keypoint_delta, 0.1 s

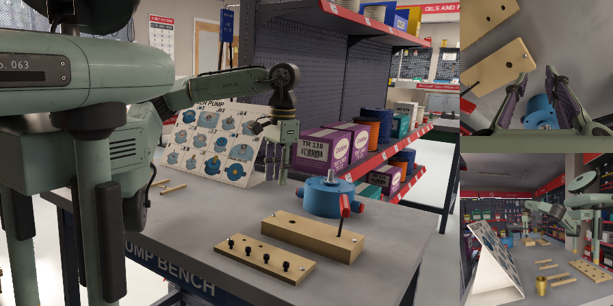R 132 269 873, 0 100 0, -40 0 91, 33. Base. Camera 399, 1 24 97, 100 -3 0

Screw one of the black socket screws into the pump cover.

R488505484505500508495500492 B500500500
